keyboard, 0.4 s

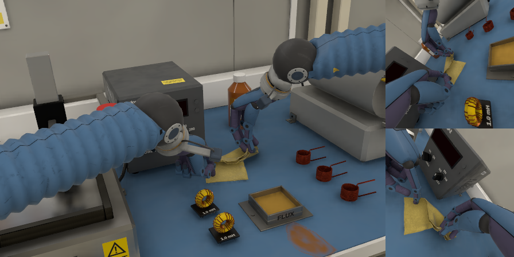R 108 423 786, 1 100 0, -70 1 71, 0, tips 14 35 144, 23 47 142, 6 47 142, -10 42 138. L -19 454 661, 2 100 5, -33 5 -94, 0, tips 35 -90 107, 30 -118 142, 6 -31 68, -9 -29 62. Camera 463, -2 43 90, 100 5 0

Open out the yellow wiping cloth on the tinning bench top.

R> a6 r10 w6 e2
